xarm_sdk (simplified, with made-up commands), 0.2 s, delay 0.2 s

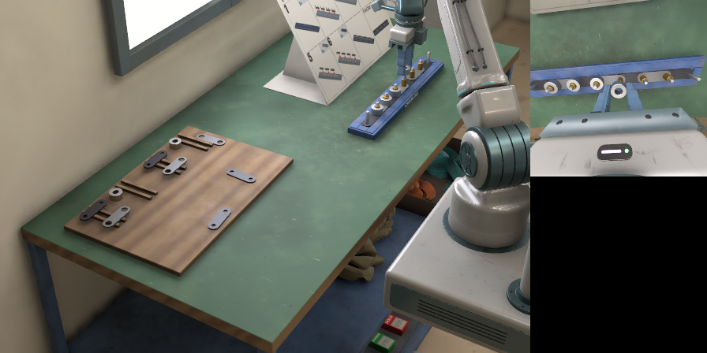R 446 -477 80, 0 0 -100, 0 -100 0, 27. Base. Camera -254 1257 1058, 44 -69 -58, -85 -53 -2
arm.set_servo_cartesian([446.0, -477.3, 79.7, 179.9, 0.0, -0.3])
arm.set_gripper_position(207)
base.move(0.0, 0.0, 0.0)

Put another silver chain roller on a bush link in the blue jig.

arm.set_servo_cartesian([444.7, -480.4, 78.6, 179.7, 0.0, -0.3])
arm.set_gripper_position(133)
base.move(0.1, 0.0, 0.0)
